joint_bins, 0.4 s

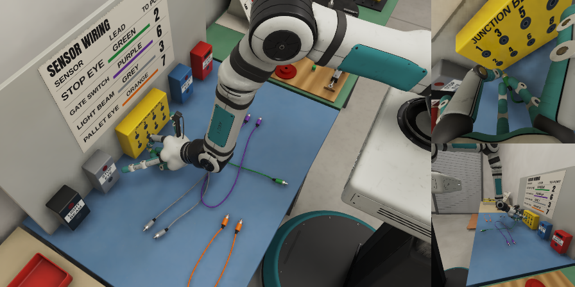R joints -25 65 105 -152 49 -5, 678 190 63, 85 0 -53, -53 0 -85, 18, tips 0 -16 146, 113 -37 129, 11 13 147, -11 14 147, -113 -37 129. Torso joints 830. Base. Camera 207 618 958, 30 -49 -82, -86 -51 -1

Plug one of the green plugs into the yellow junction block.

131 129 116 131 112 120 36 128 128 128 128 128 128 127 128 127 129 128 127 128 128 128 128 128 128 128
